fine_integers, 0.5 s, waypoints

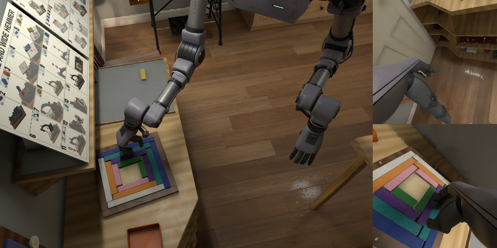R 516 -283 866, -22 18 -96, 74 -61 -28, 32, tips 15 24 124, 23 71 125, 5 70 125, -11 40 66, -27 38 59. L 223 299 915, -39 0 -92, -92 -1 39, 96, tips 15 12 123, 26 -105 124, 5 -106 125, -16 -106 122, -40 -102 103. Base. Camera 913 207 1881, -49 -29 -82, -49 87 -3
51596,-28290,86622,-26076,-12260,1768,3187,1537,2354,12409,2261,7075,12538,500,7008,12545,-1130,4010,6619,-2714,3802,5908,22331,29924,91544,20139,-19923,-3990,9600,1503,1198,12309,2592,-10543,12443,500,-10620,12530,-1612,-10635,12168,-3972,-10203,10318,0,0,0

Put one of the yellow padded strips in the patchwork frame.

35757,-40232,86627,-27498,-11757,926,3194,1549,2379,12394,2254,7101,12537,500,6951,12541,-1135,4009,6583,-2717,3800,5854,22350,29922,91548,20151,-19934,-4001,9600,1500,1198,12309,2592,-10543,12443,500,-10620,12530,-1612,-10635,12168,-3972,-10203,10318,-13,-15,-4
